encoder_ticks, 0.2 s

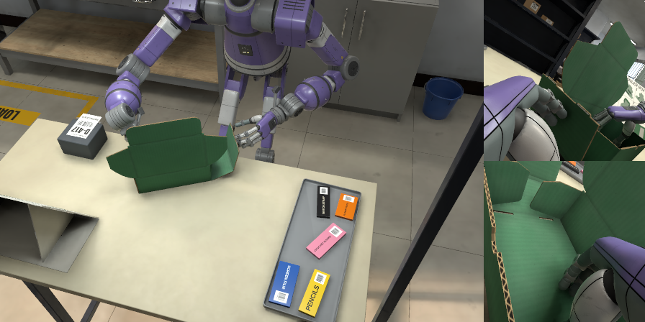R joints 74 35 -38 79 78 -76 -51, 565 -156 818, 1 0 -100, 28 96 0, 42, tips 15 19 124, 21 76 125, 4 76 125, -12 76 122. L joints 1 37 -15 132 38 -8 54, 379 67 872, 30 -91 -30, -95 -24 -21, 76, tips 14 -2 124, 22 -94 125, 4 -92 125, -13 -93 121. Torso joints 390. Base. Camera 1414 398 1916, -64 -20 -74, -28 96 -2
2892,2441,1612,2945,2939,1179,1462,42,15,19,124,21,76,125,4,76,125,-12,76,122,2060,2467,1878,3546,2479,1954,2666,76,14,-2,124,22,-94,125,4,-92,125,-13,-93,121,390,0,0,2048

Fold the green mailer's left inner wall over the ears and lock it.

2890,2439,1610,2941,2937,1180,1459,44,15,18,124,21,77,126,4,75,125,-12,76,122,2090,2464,1862,3539,2454,1944,2641,77,15,-2,124,22,-94,126,4,-92,125,-13,-94,122,390,0,0,2048
